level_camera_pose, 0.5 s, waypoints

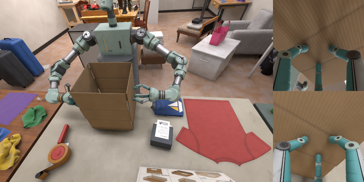R -366 573 521, 100 0 -9, -9 0 -100, 63, tips 0 -40 146, 34 20 147, -35 19 147. L -47 572 536, -100 0 9, -9 0 -100, 63, tips 0 39 146, 35 -20 146, -35 -20 147. Base. Camera 1561, -5 71 70, 100 7 0
R409643380600500491491500400063t500500500i500500500m500500500 L488643384400500509491500400063t500500500i500500500m500500500 B500500500

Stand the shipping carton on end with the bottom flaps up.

R409645379600500491491500400063t500501501i499499500m500501500 L488645385400500510490500400065t500501500m499499500
